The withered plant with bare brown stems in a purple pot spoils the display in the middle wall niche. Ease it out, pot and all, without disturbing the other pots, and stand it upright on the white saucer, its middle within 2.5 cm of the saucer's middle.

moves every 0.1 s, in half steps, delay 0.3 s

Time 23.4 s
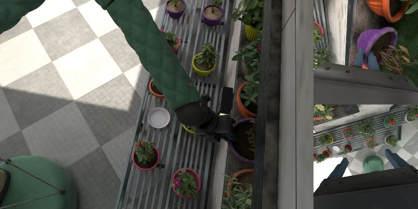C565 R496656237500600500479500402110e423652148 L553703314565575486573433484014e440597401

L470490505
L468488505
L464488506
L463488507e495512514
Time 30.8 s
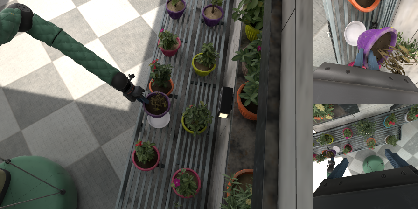C565 R496656237500600500479500402110e423652147 L474819402557580483577440476014e344705450

L499532502e510534479
L498532499e511536477
L500528498e511532477
L498528499e511530479
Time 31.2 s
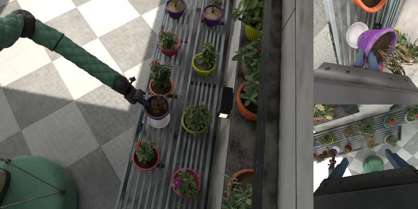C565 R496656237500600500479500402110e423652148 L474826402557580483577440476014e344709447

L502522500e514528482
L502518500e513526485
L500512498e511522485
L500502498e507516488
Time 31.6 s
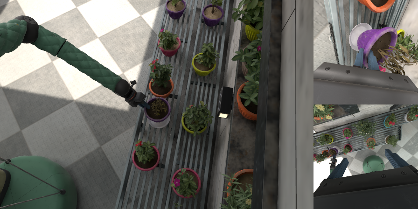C565 R496656237500600500479500402110e423653148 L474835402557580483577440476014e346715443

Le506510492
Le505508495
Le505508497
Le505508495
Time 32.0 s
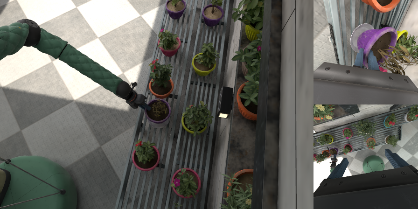C565 R496656237500600500479500402110e423653148 L474838402557580483577440476014e347717442

Le505508497
Le505508495
L498494500e507510494
L498498500e508510492
L498502500e510512489
L498502500e508514490
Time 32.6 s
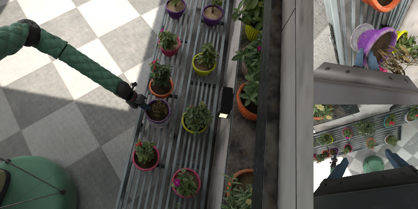C565 R496656237500600500479500402110e423653148 L474838402557580483577440476014e347717442

L500500500e508514490
L500500498
L500500498e510512491
L498500500e510512491
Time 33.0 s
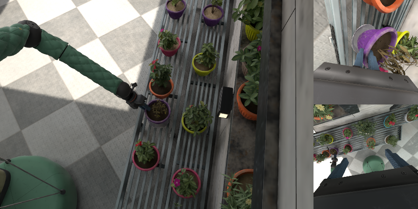C565 R496656237500600500479500402110e423653148 L474841402557580483577440476014e347718441

L499500502e508512492
L498500500
L498500499
L498500499e510512491
